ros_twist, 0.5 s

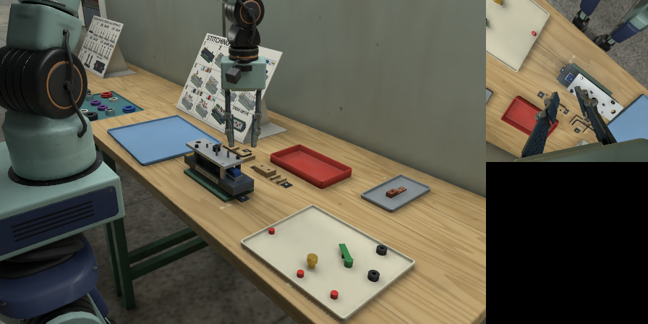R 440 9 145, 0 0 -100, -80 61 0, 40. Base. Camera -107 -693 522, 55 71 -45, 79 -61 1

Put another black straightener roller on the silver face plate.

twist: {linear: {x: 0.043, y: -0.241, z: 0.005}, angular: {x: 0.00, y: 0.00, z: -0.50}}
gripper: {position: 0.040}
cmd_vel: {linear: {x: 0.000, y: 0.000}, angular: {z: 0.000}}
